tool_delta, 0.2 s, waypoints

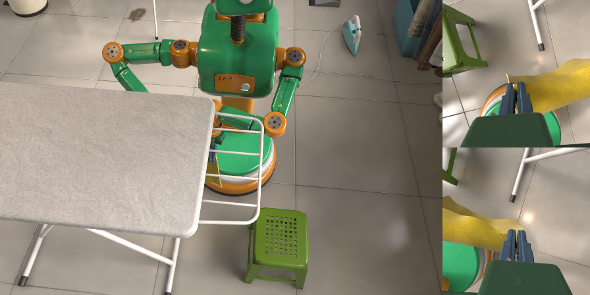R -235 1100 703, 3 98 -19, -99 1 -10, 3. L -45 1102 678, -5 98 -20, -96 1 28, 3. Camera 1574, -1 84 55, 100 1 0

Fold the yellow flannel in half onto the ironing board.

R501501497500500500498 L500499497500500501497
